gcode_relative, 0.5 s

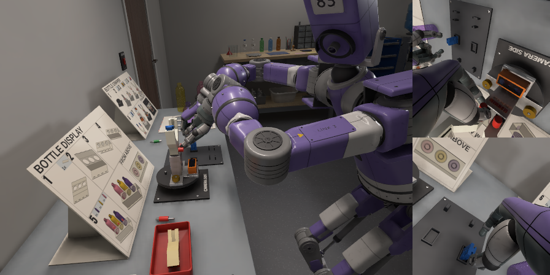R 563 -249 933, 0 0 -100, 100 -2 0, 22, tips 15 21 125, 15 72 125, 7 43 74, -10 40 66. L 578 -28 996, 77 37 -52, -1 82 57, 2, tips 16 -35 125, 16 -59 125, 7 -45 65, -10 -42 58. Base. Camera 504 721 1354, 0 -91 -41, -100 3 -7

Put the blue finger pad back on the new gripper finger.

T1 G91 G1 X0.0 Y0.0 Z0.0 A0.0 B0.0 C0.0 S21.7
T2 G91 G1 X4.6 Y-0.6 Z0.4 A0.0 B0.0 C0.0 S0.0
T2 M100 (thumb) -1.1 -0.5 -1.4
